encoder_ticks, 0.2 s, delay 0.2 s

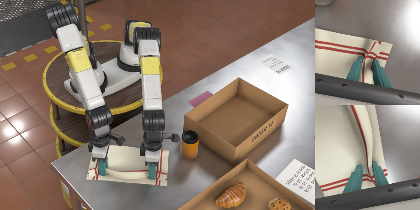R joints 31 25 9 111 -19 41 -53, 518 -366 14, 1 -1 -100, 69 -72 2, 26. L joints -37 62 -4 56 -4 66 81, 652 -237 14, 1 -1 -100, 70 -72 2, 26. Camera 1465 -942 1281, -57 50 -65, 65 76 1
2401,2338,2150,3309,1826,2511,1450,26,1629,2755,2002,2685,2002,2800,2964,26

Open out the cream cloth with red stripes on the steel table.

2401,2334,2150,3317,1825,2504,1453,13,1627,2749,1999,2697,2000,2792,2966,8
